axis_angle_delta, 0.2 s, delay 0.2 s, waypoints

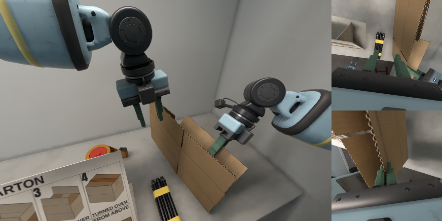R 426 -137 1046, -24 50 -83, 48 -68 -55, 3. L 468 39 1144, 4 -13 -99, 35 -93 13, 40. Base. Head 0 34. Camera 187 0 1364, 83 0 -56, 0 -100 0

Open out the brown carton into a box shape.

right position: -2.9 2.2 -0.2; rotation: 0.23 0.47 -0.85 12.9; gripper: 0.0
left position: 1.1 -4.8 -1.1; rotation: -0.95 -0.32 0.00 4.2
base: 0.0 0.0 0.0
head: 0.0 0.1
